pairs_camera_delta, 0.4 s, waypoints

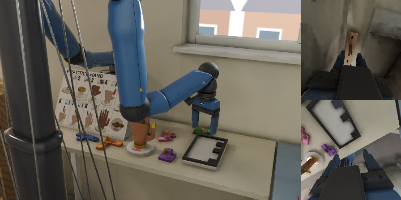R 208 107 1240, 0 93 37, 71 27 -66, 74. L -171 -9 1734, 6 93 35, -39 35 -86, 38. Base. Camera 741, 0 -93 -37

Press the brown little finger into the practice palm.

R: position x=+0 y=+0 z=+0 | L: position x=+1 y=+15 z=+7 rotation rx=-0.2 ry=+0.3 rz=-0.1 | base forward=+0 left=+0 turn_left=+0.0
